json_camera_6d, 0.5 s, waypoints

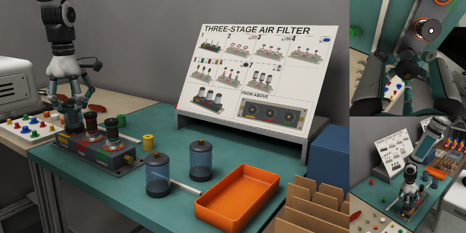R -300 -31 895, 3 94 33, -92 16 -37, 48, tips 0 -32 146, 30 -10 145, 19 26 146, -19 26 145, -31 -10 146. Base. Camera 391, -3 -94 -33
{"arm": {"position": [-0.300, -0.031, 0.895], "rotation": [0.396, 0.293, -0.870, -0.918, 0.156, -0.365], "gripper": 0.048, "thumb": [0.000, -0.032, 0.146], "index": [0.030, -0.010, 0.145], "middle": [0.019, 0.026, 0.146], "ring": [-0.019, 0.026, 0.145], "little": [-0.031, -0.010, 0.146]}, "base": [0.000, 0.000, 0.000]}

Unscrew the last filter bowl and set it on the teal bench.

{"arm": {"position": [-0.301, -0.032, 0.896], "rotation": [0.874, 0.142, -0.465, -0.485, 0.306, -0.819], "gripper": 0.034, "thumb": [0.000, -0.017, 0.140], "index": [0.011, -0.005, 0.137], "middle": [0.007, 0.010, 0.137], "ring": [-0.008, 0.009, 0.137], "little": [-0.010, -0.005, 0.137]}, "base": [0.000, 0.000, 0.001]}
